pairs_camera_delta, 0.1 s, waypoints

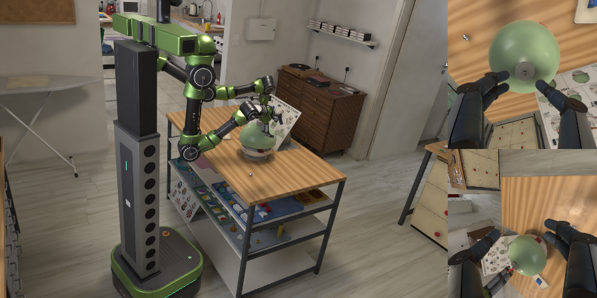R 272 -107 1888, 48 58 66, -64 74 -19, 72, tips 0 -45 146, 12 44 147, -12 44 147. L 227 -199 2172, -8 88 47, -3 -47 88, 42, tips 0 30 146, 12 -29 147, -12 -29 147. Base. Camera 1093, 9 -88 -47

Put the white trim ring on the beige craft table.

R: position x=+0 y=+0 z=+0 rotation rx=+0.1 ry=-0.1 rz=+0.0 thumb thumb_x=+0 thumb_y=+0 thumb_z=+0 index index_x=+0 index_y=+0 index_z=+0 middle middle_x=+0 middle_y=+0 middle_z=+0 | L: position x=+0 y=+0 z=+0 rotation rx=+0.2 ry=+0.0 rz=+0.1 grip=-1 thumb thumb_x=+0 thumb_y=+0 thumb_z=+0 index index_x=+0 index_y=+0 index_z=+0 middle middle_x=+0 middle_y=+0 middle_z=+0 | base forward=+0 left=+4 turn_left=+1.3
